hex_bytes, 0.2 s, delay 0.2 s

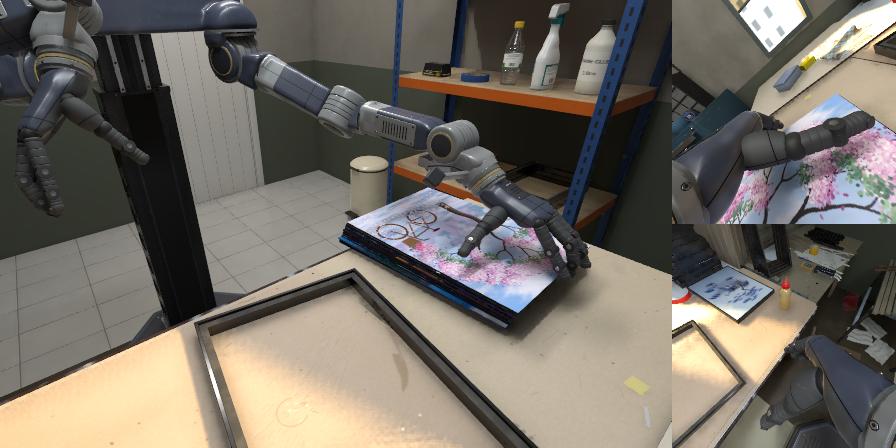R -303 175 446, 50 86 -11, -58 24 -78, 96, tips 15 -12 123, 21 106 124, 4 106 125, -13 107 122, -28 104 102. L 298 354 497, 20 95 -23, -62 31 72, 82, tips 117 -9 61, 21 -106 124, 4 -106 125, -14 -121 117, -31 -111 97. Camera 396, -1 48 88, 100 2 0

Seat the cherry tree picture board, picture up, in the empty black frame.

8008008008008008000008008008008008008008008008008008008008008008008068547E0800800800261800800800800800800800800800800800800800800800
